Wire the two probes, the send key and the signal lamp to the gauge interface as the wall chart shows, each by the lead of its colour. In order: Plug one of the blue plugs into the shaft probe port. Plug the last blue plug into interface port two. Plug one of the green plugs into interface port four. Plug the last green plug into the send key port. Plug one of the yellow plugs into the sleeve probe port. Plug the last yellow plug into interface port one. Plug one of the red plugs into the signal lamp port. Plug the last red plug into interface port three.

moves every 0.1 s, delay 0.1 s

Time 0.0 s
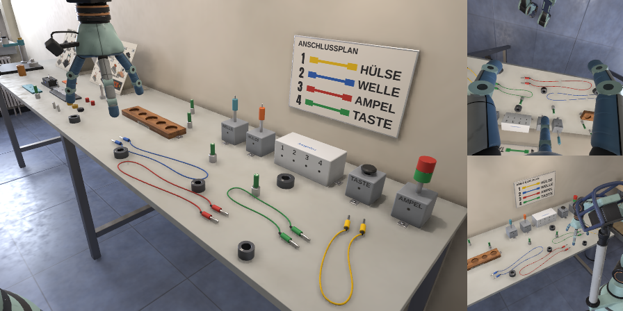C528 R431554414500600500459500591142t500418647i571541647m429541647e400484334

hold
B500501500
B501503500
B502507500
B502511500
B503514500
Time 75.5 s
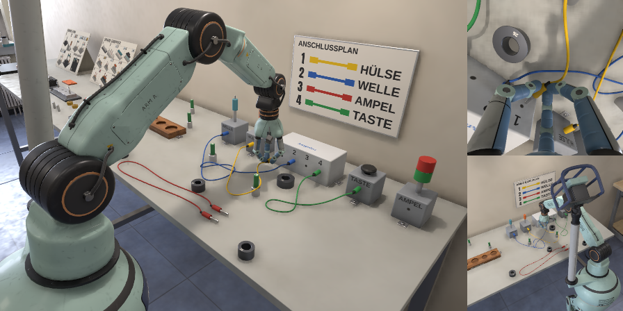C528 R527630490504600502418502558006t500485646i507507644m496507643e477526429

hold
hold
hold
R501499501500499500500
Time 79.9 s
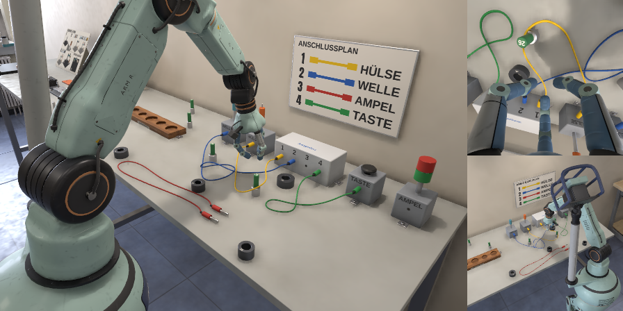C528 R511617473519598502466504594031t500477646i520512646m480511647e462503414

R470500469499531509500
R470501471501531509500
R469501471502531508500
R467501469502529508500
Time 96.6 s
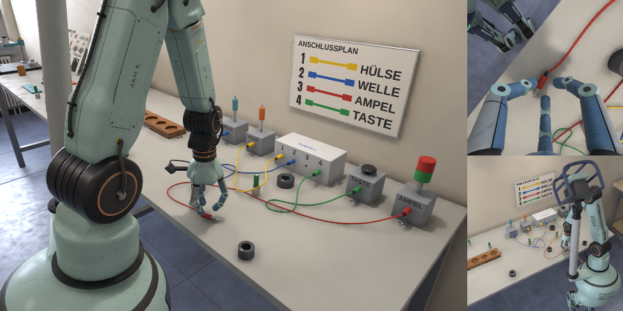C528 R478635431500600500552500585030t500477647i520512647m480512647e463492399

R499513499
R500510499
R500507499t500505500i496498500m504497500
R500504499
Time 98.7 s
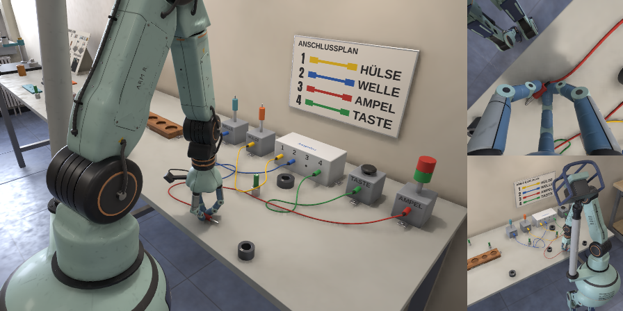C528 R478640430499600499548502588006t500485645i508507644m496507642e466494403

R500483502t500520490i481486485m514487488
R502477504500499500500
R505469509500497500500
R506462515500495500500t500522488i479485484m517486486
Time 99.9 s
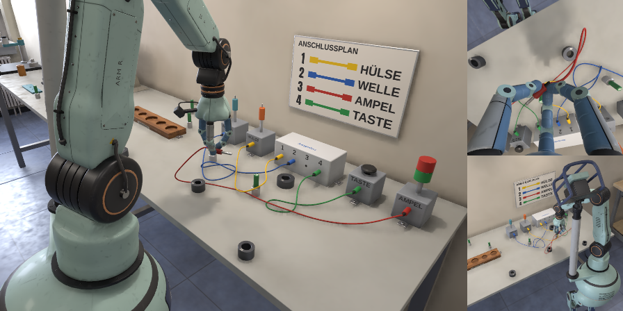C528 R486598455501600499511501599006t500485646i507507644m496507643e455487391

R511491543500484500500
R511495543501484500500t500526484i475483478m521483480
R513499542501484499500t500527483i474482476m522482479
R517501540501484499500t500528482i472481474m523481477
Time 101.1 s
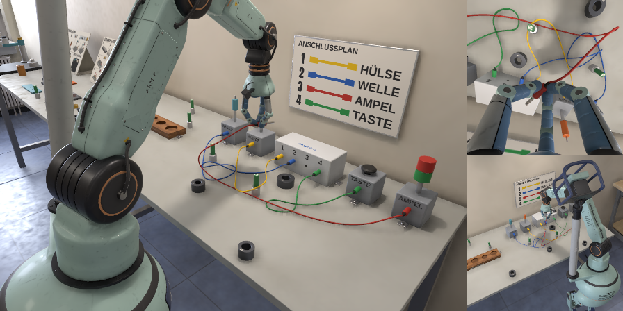C528 R519595481503600501443501582006t500485646i507507644m496507643e472501413

R529528481500485499500
R527534483500485499500
R524539485500487499500
R521542489501490499500
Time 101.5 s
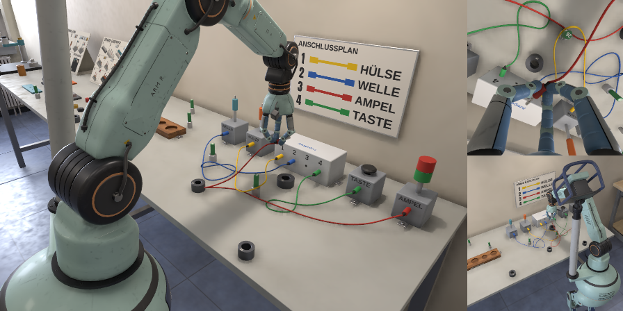C528 R533609472503600502424501565006t500485646i507507644m496507643e482507413

R518540494501493499500
R516535497500496499500
R515528500500498500500
R512520504
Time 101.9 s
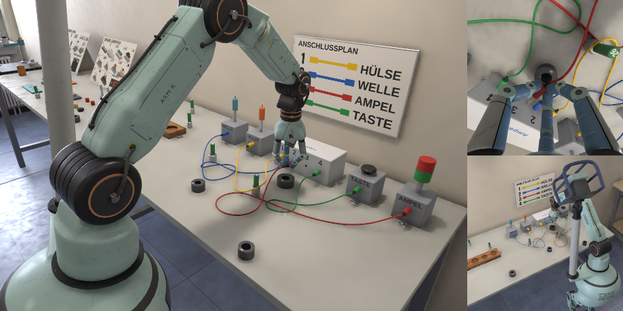C528 R541626469503600503418501557006t500485646i507507644m496507643e489515417

R508513505t500526484i475483478m521483480
R504507505500500499500t500520489i481486485m515486487
R502503503
hold
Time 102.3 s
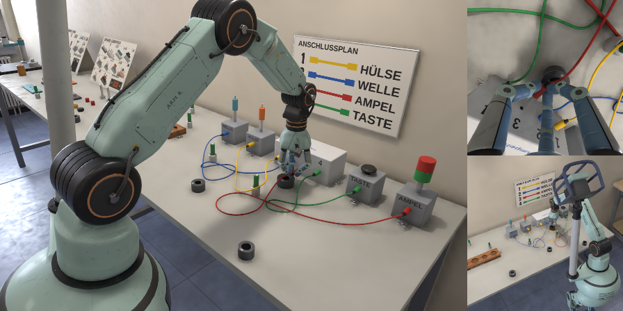C528 R544631471503600503418501557006t500485646i507507644m496507643e492519419

hold
hold
R502500501
R504499503
R504499503
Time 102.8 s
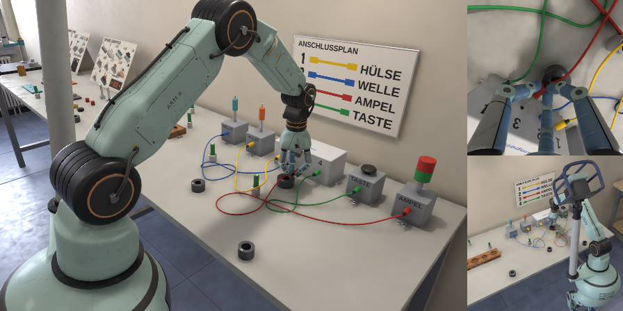C528 R545631471503600503418501557006t500485646i507507644m496507643e492519419

R504499503
R504500503
R503501503
R504501504
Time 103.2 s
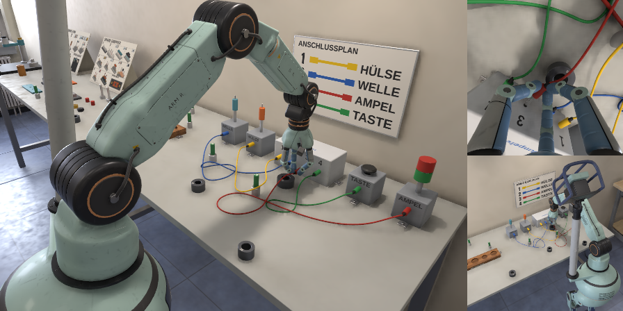C528 R547631473503600503418501557006t500485646i507507644m496507643e493520420

R504501504
R504501504
R504499504
hold
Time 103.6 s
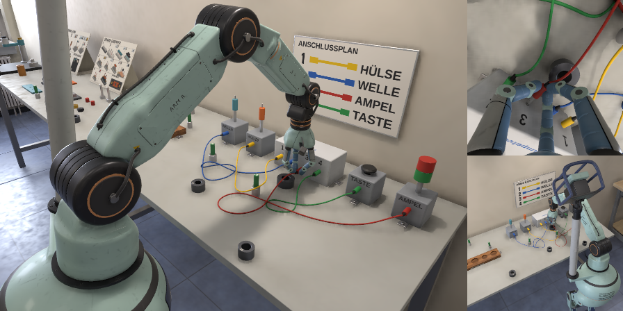C528 R548631474503600503418501557006t500485646i507507644m496507643e494522421

R501500500
hold
hold
R501500502503500496500
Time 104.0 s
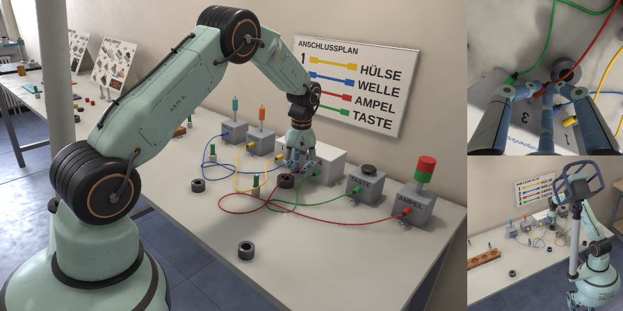C528 R549631475503600503418501557006t500485646i507507644m496507643e494523421

R503500504507500491500
R505499506510500489500t500523487i477484481m518484484
R507500508511499490500t500526485i475483478m521483481
R508500508510499490500t500528482i472481474m523481477
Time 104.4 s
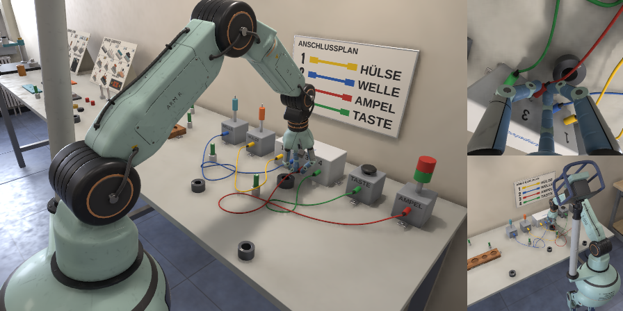C528 R550631476515598513418505557006t500485646i507507644m496508643e491518418

R509500508509500490500
R510501510506500493500
R510501510
R509501509
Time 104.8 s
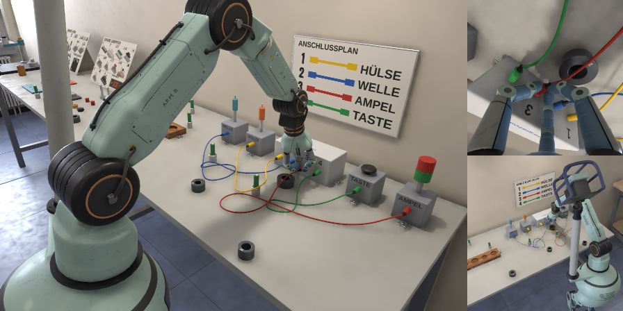C528 R552631477525594522419508558007t500486645i508508644m497509643e490516417

hold
hold
R502501502501500499500t500526483i472480475
R498501499500500500500t500519489i479484484m515485486
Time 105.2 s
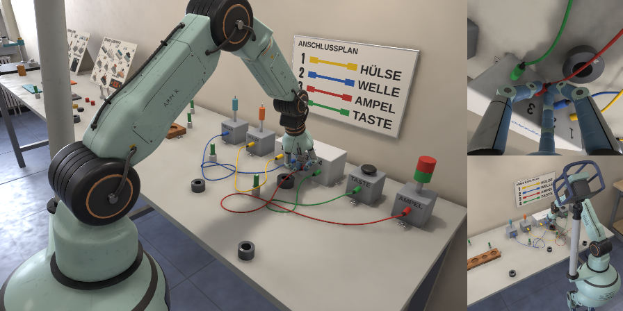C528 R552631478525594522419508558007t500487645i508508644m497509643e490516417

R497499498t500505497i496494496m499494498
R496497497t500494501i510502502m488504503
R495492495t500492501i513503502m486504503
R495488494t500492501i515504503m487504503
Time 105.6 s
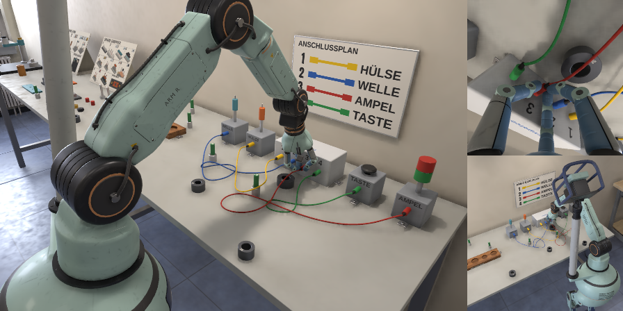C528 R551630478525594522419508558011t500483646i508508644m491508644e489514416

R495488495i515504503
R496487496499500500500t500498500i509503502
R493481495498500502500i501501501
R491474492496500504500i497499500
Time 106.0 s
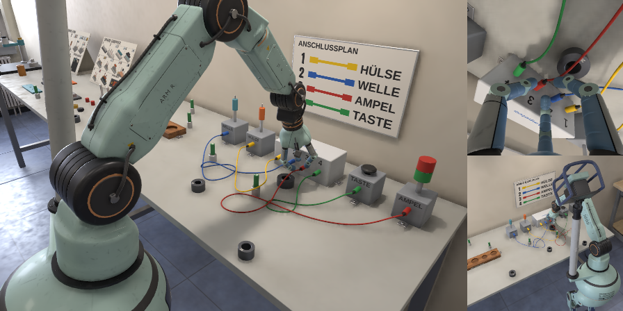C528 R549624475525595521419509558032t500477647i524513647m481512646e485509413

R488471489493501507500
R487470489491501510500
R488470488489501512500
R489471487489501513500
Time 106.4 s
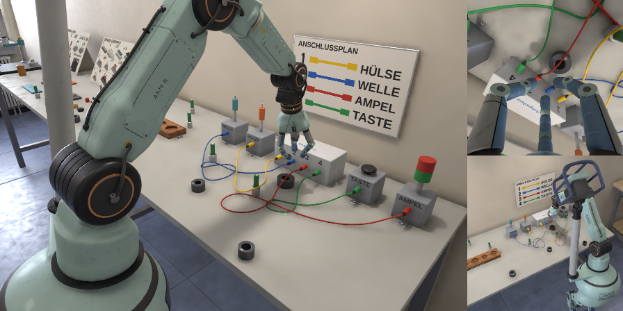C528 R543611471514598511419505558030t500477646i520511647m481512646e482505410

R489472487491500510500
R488474487494500507500
R489480489497500504500
R492488491
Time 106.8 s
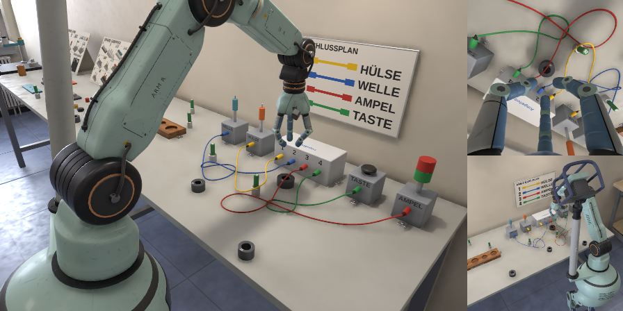C528 R538600465501600500419500558030t500477646i520511647m480512646e480503408

R496494495
hold
hold
hold
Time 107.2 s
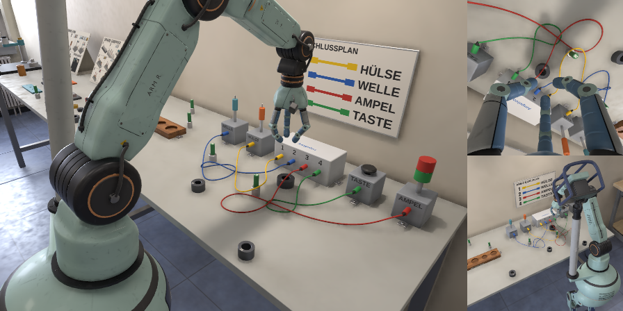C528 R536597463500600500419500558030t500477646i520511647m480512646e479502406

hold
hold
hold
hold
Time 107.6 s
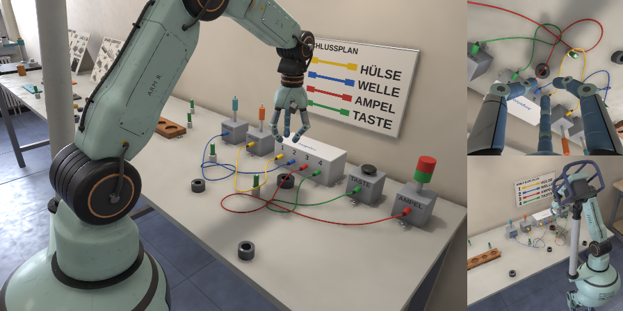C528 R536597463500600500419500558030t500477646i520511647m480512646e479502406

hold
hold
hold
hold
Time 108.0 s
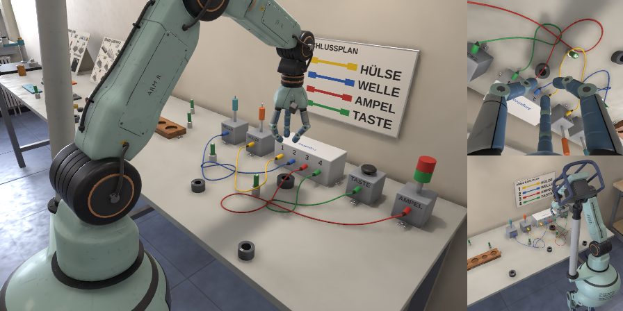C528 R536597463500600500419500558030t500477646i520511647m480512646e479502406

done
